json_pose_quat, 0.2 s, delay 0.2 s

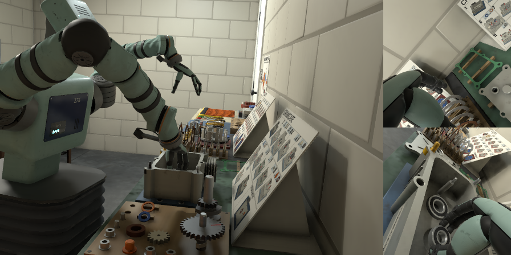R 452 40 923, 0 0 -100, 28 96 0, 28, tips 13 18 104, 19 58 105, 4 58 105. L 353 424 1132, 0 0 -100, -99 -16 0, 81, tips 13 10 103, 18 -89 104, 3 -90 105. Camera 741 -872 1241, -26 95 -18, 96 28 6
{"right": {"position": [0.452, 0.040, 0.923], "rotation": [0.000, 0.141, 0.990, 0.001], "gripper": 0.028, "thumb": [0.013, 0.018, 0.104], "index": [0.019, 0.058, 0.105], "middle": [0.004, 0.058, 0.105]}, "left": {"position": [0.353, 0.424, 1.132], "rotation": [0.001, 0.760, -0.649, 0.001], "gripper": 0.081, "thumb": [0.013, 0.010, 0.103], "index": [0.018, -0.089, 0.104], "middle": [0.003, -0.090, 0.105]}}

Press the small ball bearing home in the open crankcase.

{"right": {"position": [0.452, 0.042, 0.918], "rotation": [-0.008, 0.141, 0.990, 0.004], "gripper": 0.013, "thumb": [0.014, 0.040, 0.097], "index": [0.019, 0.049, 0.103], "middle": [0.005, 0.049, 0.102]}}
